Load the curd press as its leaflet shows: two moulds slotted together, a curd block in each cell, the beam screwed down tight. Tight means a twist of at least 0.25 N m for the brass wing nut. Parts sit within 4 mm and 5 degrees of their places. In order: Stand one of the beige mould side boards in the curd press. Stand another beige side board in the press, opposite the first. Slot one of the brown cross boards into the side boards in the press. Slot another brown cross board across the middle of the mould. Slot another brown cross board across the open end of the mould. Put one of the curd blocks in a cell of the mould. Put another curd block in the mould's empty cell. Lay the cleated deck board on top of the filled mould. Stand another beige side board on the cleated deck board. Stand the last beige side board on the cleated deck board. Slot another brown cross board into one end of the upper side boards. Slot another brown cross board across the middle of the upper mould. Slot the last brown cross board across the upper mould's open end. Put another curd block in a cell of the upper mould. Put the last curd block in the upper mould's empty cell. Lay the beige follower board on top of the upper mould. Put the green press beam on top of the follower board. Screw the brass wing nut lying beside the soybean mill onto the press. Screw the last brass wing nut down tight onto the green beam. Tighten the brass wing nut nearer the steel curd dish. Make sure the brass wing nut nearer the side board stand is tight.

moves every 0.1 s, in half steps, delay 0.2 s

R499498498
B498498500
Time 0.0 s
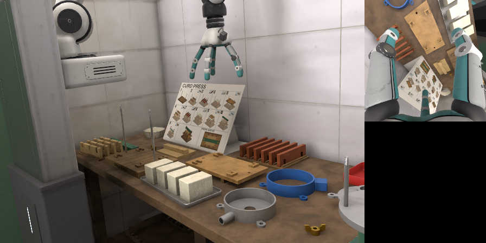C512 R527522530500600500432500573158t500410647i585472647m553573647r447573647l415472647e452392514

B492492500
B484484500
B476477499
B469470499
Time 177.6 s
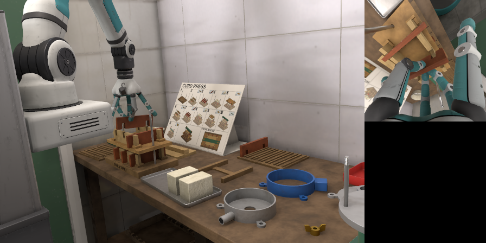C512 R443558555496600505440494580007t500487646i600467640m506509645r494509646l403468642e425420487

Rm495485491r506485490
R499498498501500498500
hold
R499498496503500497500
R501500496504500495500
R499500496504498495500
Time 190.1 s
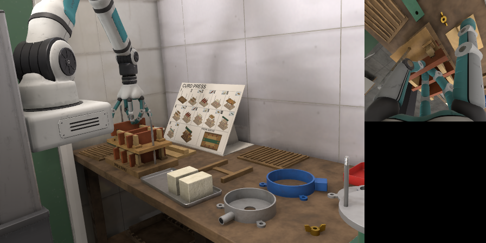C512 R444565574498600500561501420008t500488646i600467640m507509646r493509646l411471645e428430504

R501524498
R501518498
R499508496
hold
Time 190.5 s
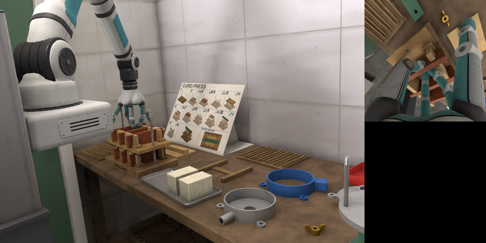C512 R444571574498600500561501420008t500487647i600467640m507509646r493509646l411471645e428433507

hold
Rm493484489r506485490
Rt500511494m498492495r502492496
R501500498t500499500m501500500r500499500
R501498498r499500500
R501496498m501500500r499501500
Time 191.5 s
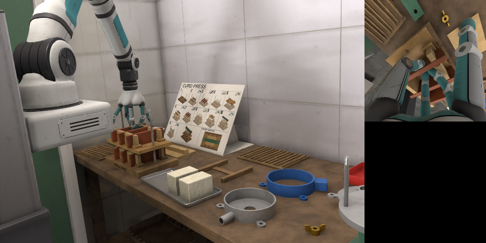C512 R444571574498600500561501420012t500485647i600467640m507511647r492511647l411471645e428433507

R501476498t500499500i504499497m502502500r498502500l493498497
Ri507498495l485495491
Ri510497492m501501501r499501501l484495491
Ri508497493l486496490
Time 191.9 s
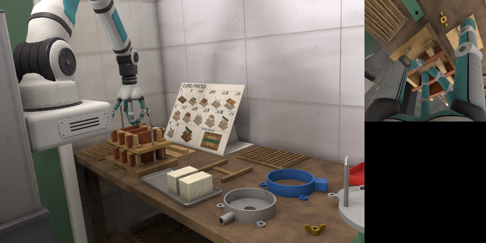C512 R444565574498600500561502420017t500482646i600467640m509513646r490513646l410470645e428430504

Rt500491500i504499497m503504500r497504500l496499496
Rt500492499i490503507m503504500r497505500l496499496
Rt500481506i490503508m503505500l496498496
Rt500481504i489504508m503504500r496505500l494498495
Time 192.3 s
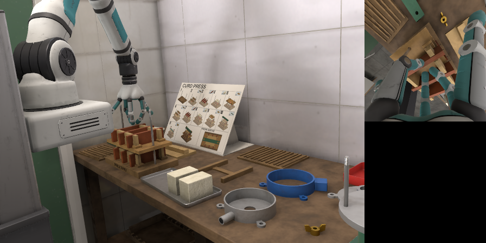C512 R444566575498600500561501420019t500482646i609465633m510514647r489514646l394466635e428430504

Rt500480503i489504507r496505500
Rt500480502i488504507
Rt500480501i488504506
Rt500480499i488504506
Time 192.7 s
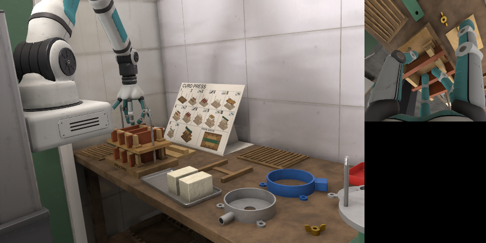C512 R444566575498600500561501420044t500459650i597469642m514519646r485520646l389464630e428430504

Rt500480498i488504505
Rt500480496i487504504
Rt500484497i490503503
Rt500488497i491503502
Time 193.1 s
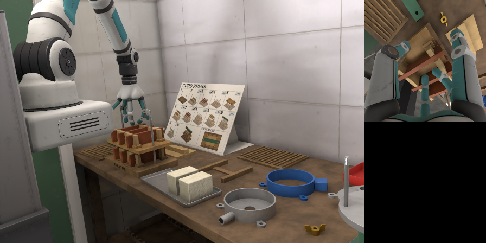C512 R444566575498600500561501420064t500433651i582473649m515520646r483523646l388464629e428430504

Rt500492498i492502502
R501496496t500494499i493502501
R512490495500498500500t500495499i495502501
R529482492500494500500t500496499i496501500
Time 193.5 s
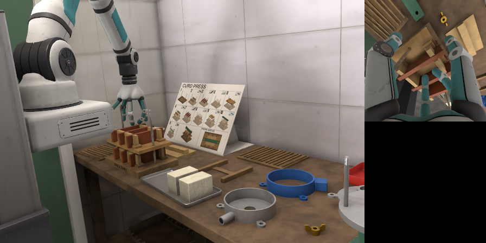C512 R444566575498600500561501420075t500417647i571477652m515520646r483523646l388464629e428430504

R558480487500486500500i496501500
R584482482502480501500
R605480480502476501500t500499500i496501500
R617478477502472501500
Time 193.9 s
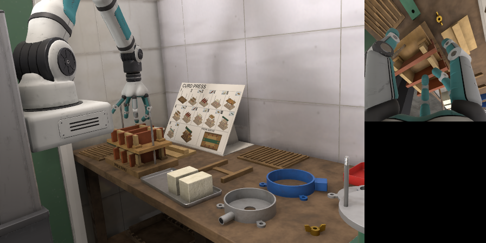C512 R450563573498600500565501424079t500410646i564479653m515520646r483523646l388464629e430430503

R620478474500470500500i497501500
R620480472501468498500i497501499
R619484463502466499500i497501499
R612490449502462499500i497501499
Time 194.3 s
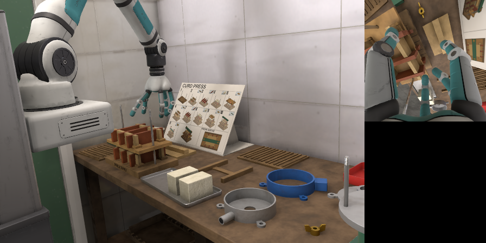C512 R475559569496600500579503439080t500409646i560480653m515520646r483523646l388464629e440430500

R596500425502456499500i496502499
R576512407502452499500i495502499
R549524393503452497500i495502499
R525534384503454497500i495501499
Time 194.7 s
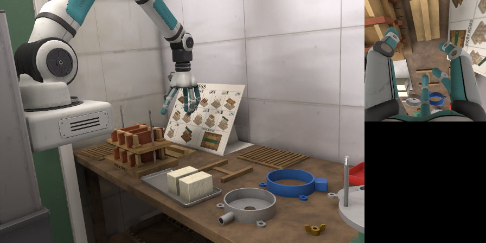C512 R499557558496600501593504464080t500409646i556482652m515520646r483523646l388464629e450432495

R502540382502456499500i496501499
R490542383502458499500i496501499
R483544383502460499500i496501499
R480544382501462498500i496501499
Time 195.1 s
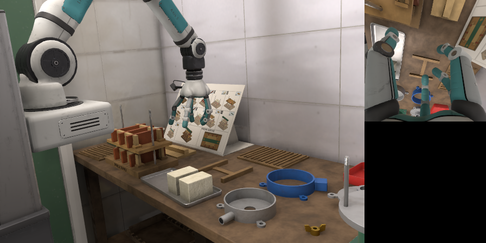C512 R506564534496600503600504499080t500409646i550484651m515520646r483523646l388464629e454429486

R479544384501462498500i497501498
R480544388501462498500i497501498
R481540399501466498500i497501498
R484534416500472500500i496501498
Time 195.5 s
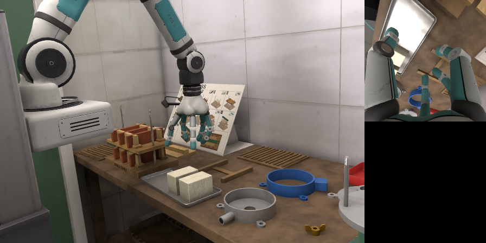C512 R502574509497600504596502528080t500409646i546485649m515520646r483523646l388464629e456427477

R490530449500482500500
R494526476500492500500i498501499
R498514491
hold
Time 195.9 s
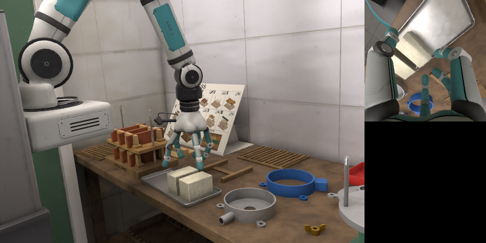C512 R499582492496600504589501546080t500409646i542486647m515520646r483523646l388464629e461428472

R498498499
hold
hold
hold
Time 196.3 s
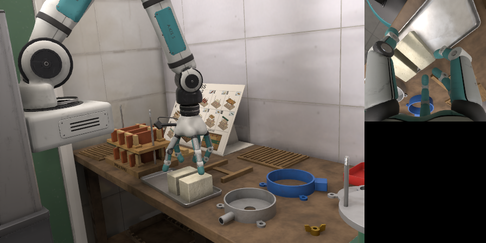C512 R499584491496600504588502548080t500409646i541487647m515520646r483523646l388464629e462429472

R500512500
R499526502
R498532501
R498528499
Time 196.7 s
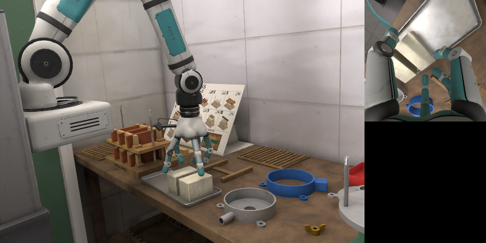C512 R499586491496600504588502548080t500409646i541487647m515520646r483523646l388464629e463430473

R499516498
hold
hold
R499498498
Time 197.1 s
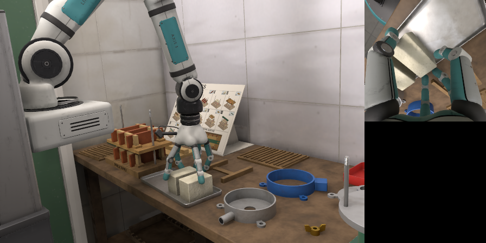C512 R498591491496600504588502548080t500409646i541487647m515520646r483523646l388464629e468434475

Rt500506501m497496501r503497501
Rt500510503
Rt500510502r503496500
Rt500513503m497496500r502496501
Rt500514502r502496500
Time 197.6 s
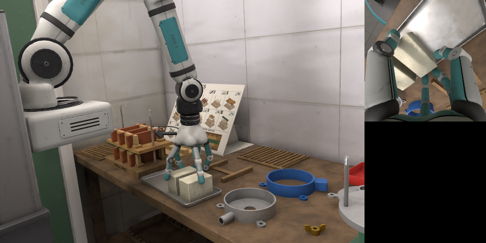C512 R498591491496600504588502548073t500414647i541487647m513518647r485521647l388464629e468434475

Rt500517503m498496500r502496500
Rt500519503m498494499r501495500
Rt500520502
Rt500520502
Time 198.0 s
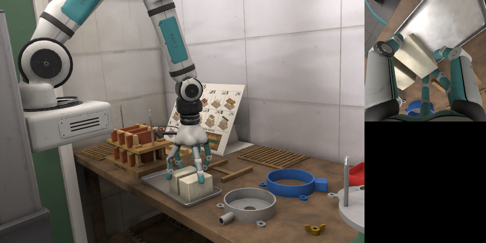C512 R498591491496600504588501548069t500419648i541487647m512519649r486521649l388464629e467433475

Rt500520502m498491497
hold
hold
R500488500
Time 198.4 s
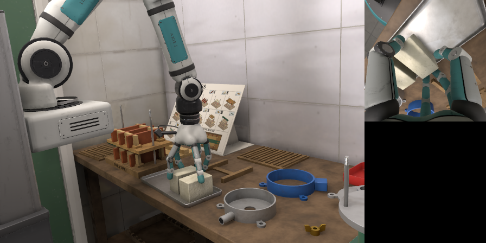C512 R498591491496600504588501548070t500424648i541487647m512522651r486524651l388464629e467433474

R500468500
R496438501
R488412505
R477400514500498500500
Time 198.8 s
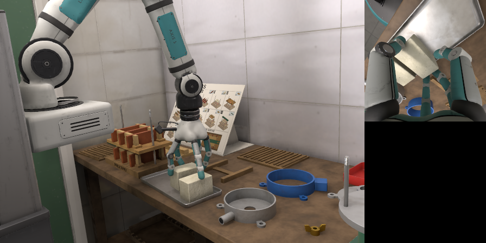C512 R499586491496600504588501548070t500426649i541487647m512523651r485525651l388464629e465431474

R466402524501498502500
R454408539
R440418549503498505500
R427432560503496505500
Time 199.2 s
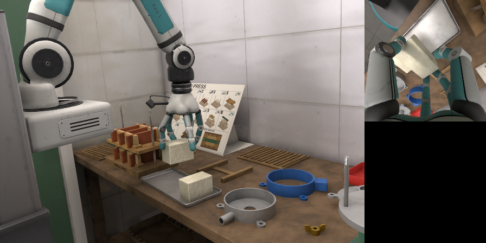C512 R493566495496600505587501549070t500426649i541487647m512524651r485526651l388464629e447420468

R417444566505496505500
R413452571505496505500
R411456572504496507500
R408458576504496507500
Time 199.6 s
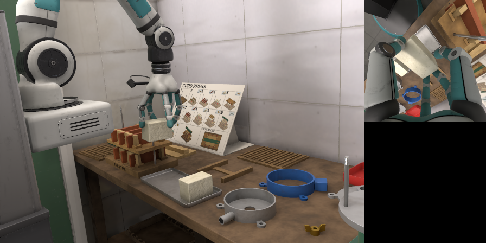C512 R476552509494600506586502551070t500426649i541487647m512524651r485526651l388464629e428414463

R410458576506496508500
R412460577507496506500
R418464583505496505500
R436482594504498507500
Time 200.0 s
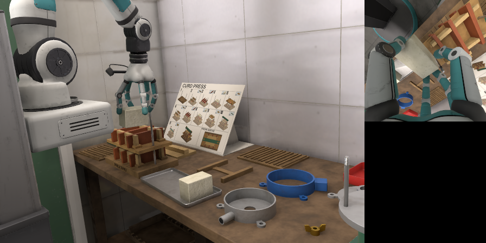C512 R457543526490599509585504553070t500426649i541487647m512524651r485526651l388464629e419413459

R459504607504498507500
R491528612
R515544608
R526548593
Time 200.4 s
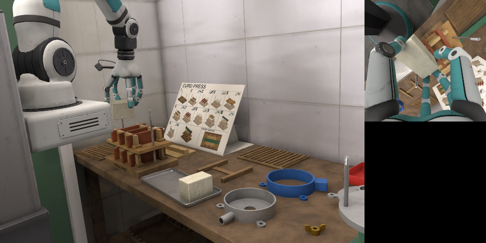C512 R444541547487599510583505555070t500426649i541487647m512524651r485526651l388464629e421414466

R525542574
R516532546
R509524521
R504512507
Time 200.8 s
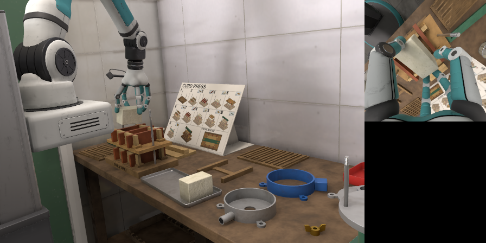C512 R449551566486599510583506555070t500426649i541487647m512524651r485526651l388464629e428421487

hold
R501498498
hold
hold
R499506496501500498500
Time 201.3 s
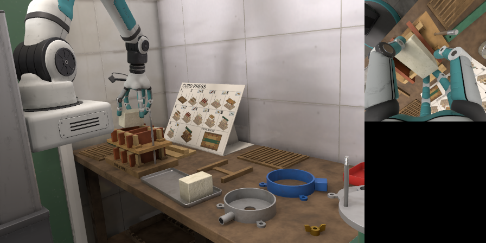C512 R450554568487598511583505555070t500426649i541487647m512524651r485526651l388464629e430423491

R499512496501502498500
R504510495
R510502494
R507500496501500498500
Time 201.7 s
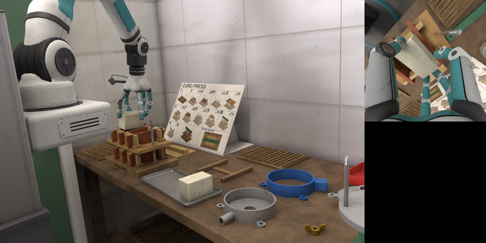C512 R450556568488599511584504555070t500426649i541487647m512524651r485526651l388464629e430423492

R501502498499500496500
R492506498496500493500
R490510499493500488500
R489516501494500486500
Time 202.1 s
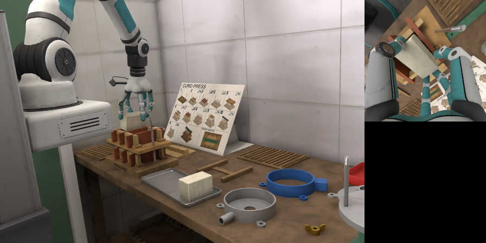C512 R451557567490599511584503554070t500426649i541487647m512524651r485526651l388464629e431424492

R489522501495500488500
R492524500498500493500
R496524499
R499520498499500498500
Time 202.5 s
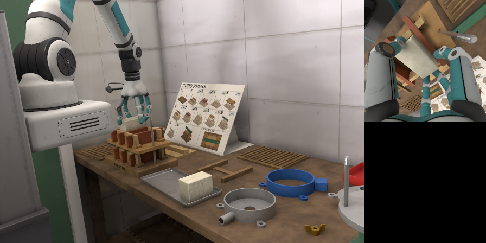C512 R449561568498600507584498554070t500426649i541487647m512524651r485526651l388464629e428425496

R499516498
R499508498
hold
Rt500507499r501494498
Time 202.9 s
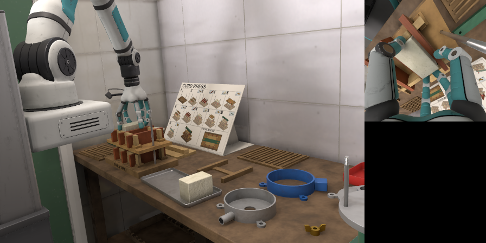C512 R448566568501600506584496554070t500426649i541487647m512524651r485525651l388464629e429427500

hold
Rt500492498m503504500r497505500
Rt500498501m502504500r497504500
Rt500501502r497504500
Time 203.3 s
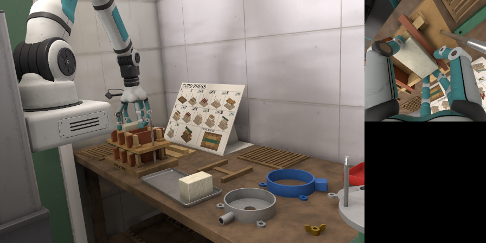C512 R448566568501600506584496554070t500424647i541487647m512523651r485525651l388464629e429427500

R501500496t500499501m502504499r497503499
R501500496t500495500m503504500r496504500
Rt500493499m504505501r494505501
Rt500491497m505506501r493508502
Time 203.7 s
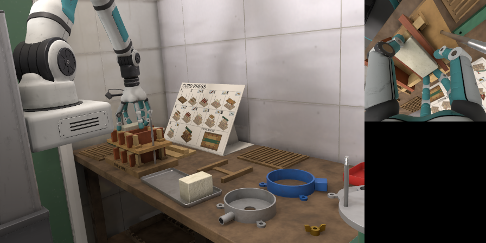C512 R448567568501600506584496554078t500421648i541487647m514527650r483528649l388464629e429427500

Rt500491497r493508502
Rt500494499r493508502
Rt500498500r494509501
Rt500497500
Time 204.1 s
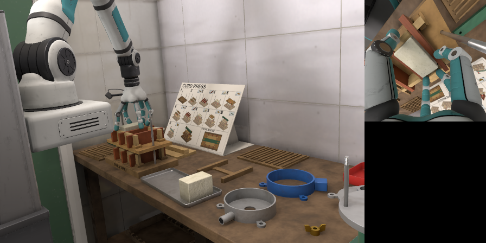C512 R448567568501600506584496554094t500410646i541487647m519533651r479532650l388464629e429427500

Rt500496498r494509501
Rt500495498r493508501
Rt500495498r492506501
R501494496t500498499r491504501
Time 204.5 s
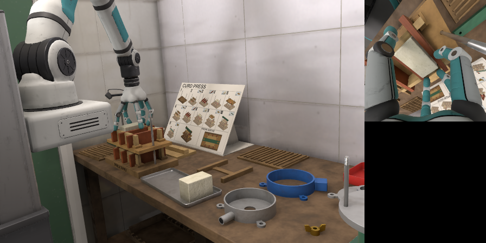C512 R448567568501600506584496554101t500406645i541487647m520534651r479537650l388464629e429427500

R501486496t500497499r490502501
R501472496t500497499m501500499
R502458494t500501501m504502499r500500499
R504454478t500506503m505502499r500502499
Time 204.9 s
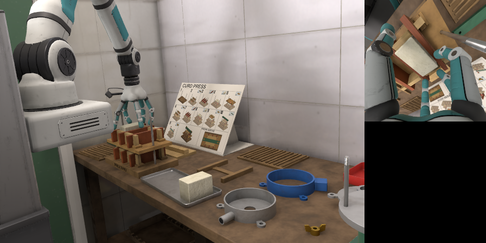C512 R448565568501600506584496554109t500402643i541487647m520534651r470540651l388464629e429427499

R511452460t500508503m505502499r500503499
R520440437499500502500t500506502m504502499r499502499
R525426420499502502500t500504501m503503499r500501499
R531422407m502502499r500500499
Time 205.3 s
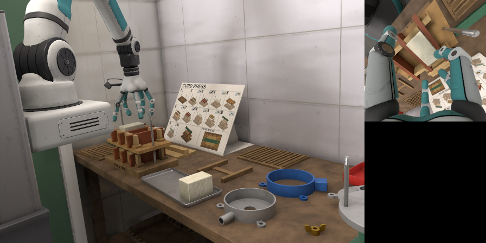C512 R450555562500600506584496554108t500407646i541487647m524535650r470541650l388464629e427422491

R537430400498502501500m501500499r501499499
R549456393m500499499r501499499
R560486392498502501500m499499499r501499499
R567520396498502501500m499499499r501499499
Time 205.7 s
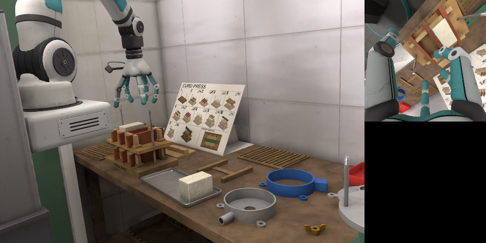C512 R458540542499600506585497553108t500410646i541487647m527537649r470541649l388464629e423415469

R569546403m499499499r501498499
R571562410m499499499r501498499
R570568414498502501500r501499499
R570570414
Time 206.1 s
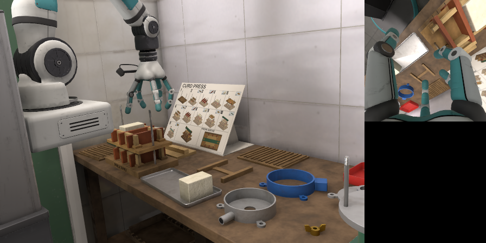C512 R470544523498600506585499552105t500410646i541487647m526535648r471539648l388464629e422413461

R571570412
R571568412
R570568414
R570570414496502499500
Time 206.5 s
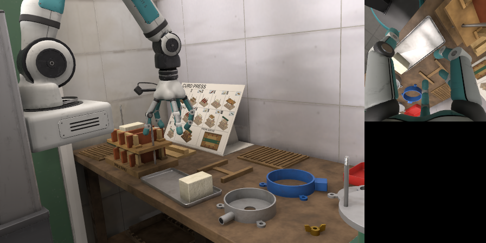C512 R485558505496600505586500552104t500410646i541487647m525535647r472538647l388464629e435416466

R570570416
R564564422
R552556434
R532544459
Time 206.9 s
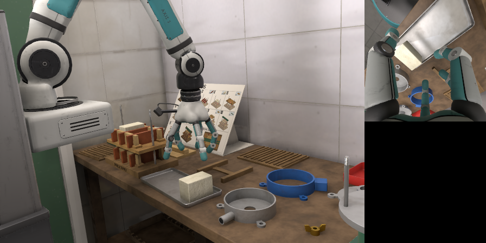C512 R502575484496600504586501551104t500410646i541487647m525535647r472538647l388464629e454423467

R514536481
R502520494
hold
hold
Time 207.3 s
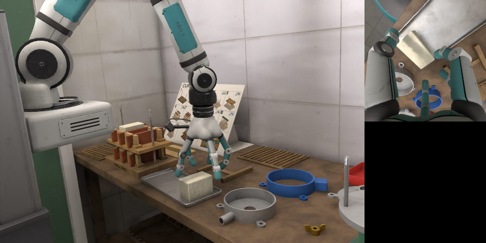C512 R508583477496600504586501551104t500410646i541487647m525535647r472538647l388464629e466430464

hold
hold
R500500500
hold
hold
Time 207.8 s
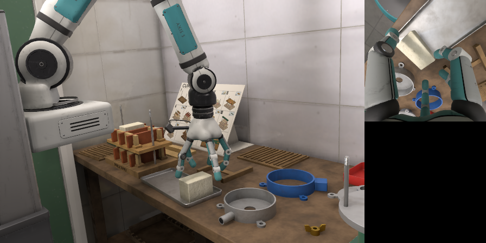C512 R508584477497600504586501551104t500410646i541487647m525535647r472538647l388464629e466430465

hold
Rm498496501r503496501
hold
Rm498496501r503496501
Rm497496501r504495500
Rm496496500r504494500
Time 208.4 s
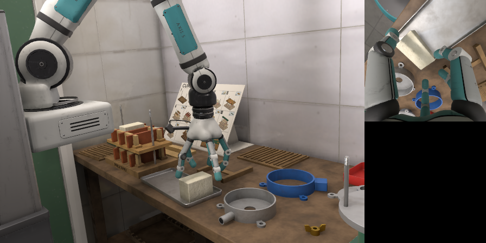C512 R508584477497600504586501551100t500410646i541487647m524532648r474536648l388464629e466430465

Rm496495500r504494500
Rt500499500m496494499r504494499
Rm496494499r504494499
Rm496494499r504495499
